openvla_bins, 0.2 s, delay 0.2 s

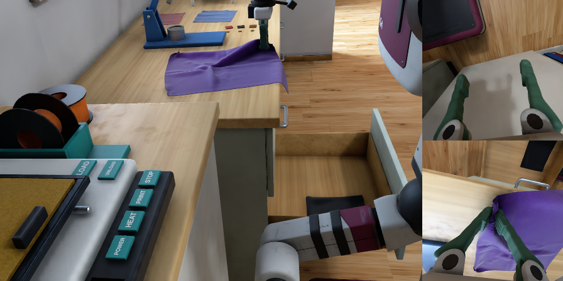R 164 -296 1282, 9 84 54, -20 55 -81, 2. L 120 378 747, 9 84 53, -14 54 -83, 100. Camera 1239, -9 -84 -53

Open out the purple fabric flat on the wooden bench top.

128 128 128 128 128 128 0 128 128 128 128 128 128 255
